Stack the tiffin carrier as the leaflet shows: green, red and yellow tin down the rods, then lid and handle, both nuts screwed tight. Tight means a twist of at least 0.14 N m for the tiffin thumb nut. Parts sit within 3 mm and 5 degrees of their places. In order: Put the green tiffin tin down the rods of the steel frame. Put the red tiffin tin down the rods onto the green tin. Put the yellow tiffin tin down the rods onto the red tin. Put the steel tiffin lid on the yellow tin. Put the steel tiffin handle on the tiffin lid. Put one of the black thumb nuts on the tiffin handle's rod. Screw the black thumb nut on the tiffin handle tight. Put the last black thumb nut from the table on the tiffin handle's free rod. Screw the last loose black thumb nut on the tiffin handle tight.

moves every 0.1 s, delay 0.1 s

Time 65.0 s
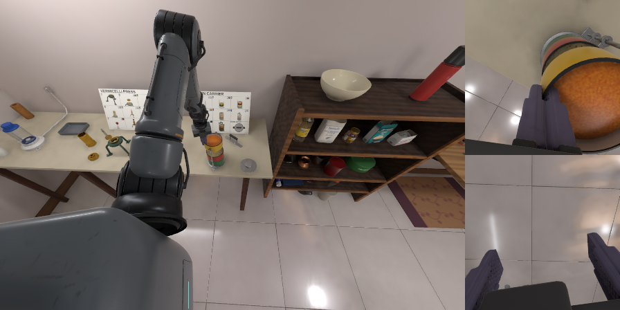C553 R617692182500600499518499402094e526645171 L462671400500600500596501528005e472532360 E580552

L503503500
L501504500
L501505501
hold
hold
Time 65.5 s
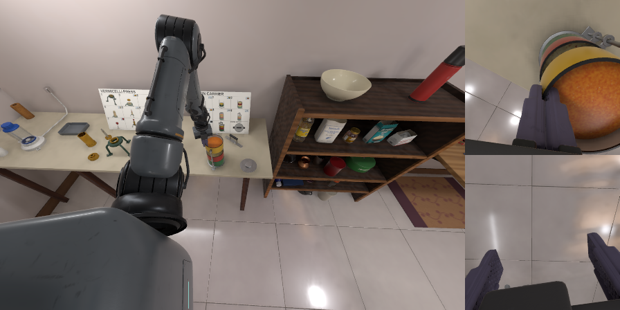C553 R617693187500600499521499402094e526647173 L458675401500600500595501531005e466535362 E580552

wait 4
L501498502
hold
hold
hold
L501502501
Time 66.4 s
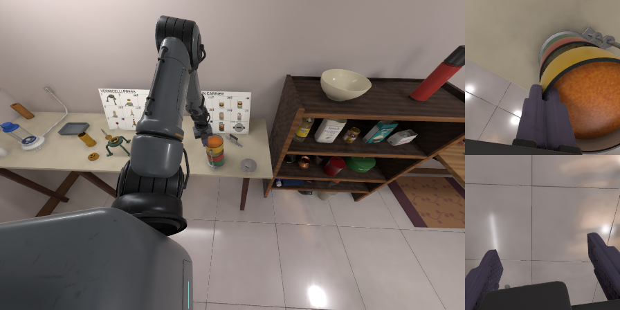C553 R617693187500600499521499402094e526647173 L458675401499600499595501531005e466536362 E580552

L501506501
L501506500
L501503499
L500502500
L500501501
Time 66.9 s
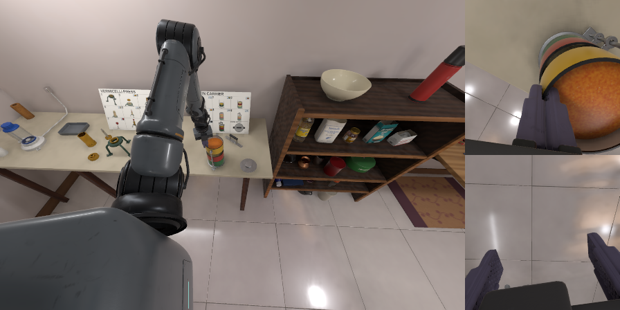C553 R617693187500600499521499402094e526647173 L458677401500600500595500531005e466537363 E580552

L500501502
L501501503
L502502502
L503502500
L502502499
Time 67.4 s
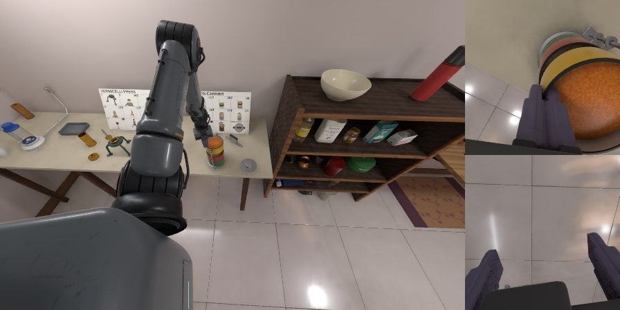C553 R617693187500600499521499402094e526646173 L458678401500600499595500530005e465538363 E580552

L501502499
L501503500
L500504501
L501506501
L501507501
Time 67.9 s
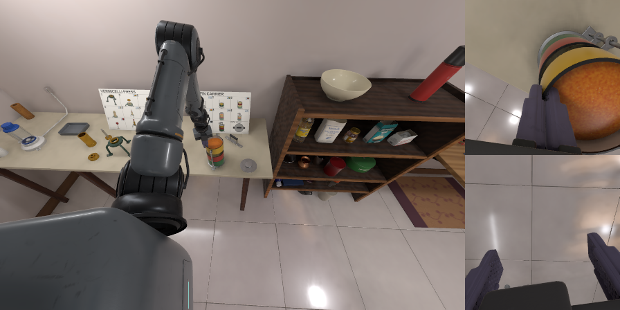C553 R617693187500600499521499402094e526647173 L458678401501600499595499530005e465538363 E580552

L501507501
hold
hold
L501503501
L501501501
hold
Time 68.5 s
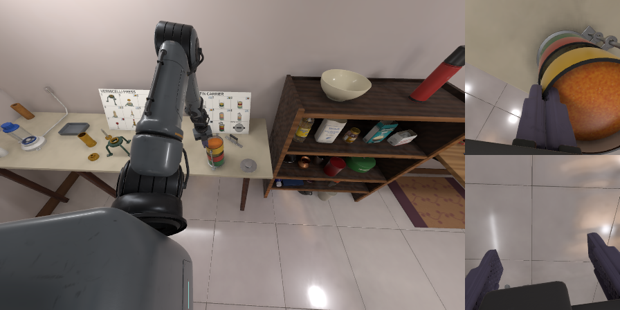C553 R617693187500600499521499402094e526647173 L458678401502600499595499530005e465538363 E580552

L502501502
hold
L501502502
L500502501
L499501501
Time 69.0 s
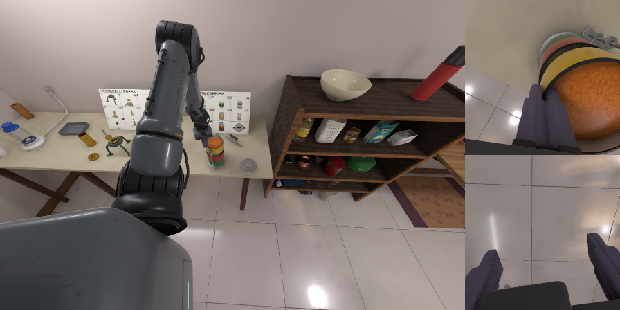C553 R617693187500600499521499402094e526646173 L458678401501600500595499530005e465538363 E580552

L499501500
L500501499
hold
L501502499
L502502499
hold
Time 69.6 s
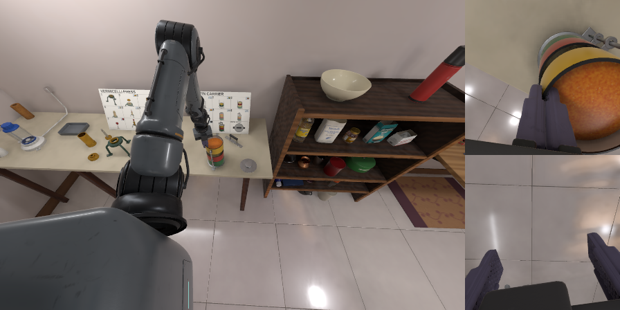C553 R617693187500600499521499402094e526647173 L457678401500600500595500530005e465538363 E580552

L502502500
L502502501
L502503500
L501504500
L501506500
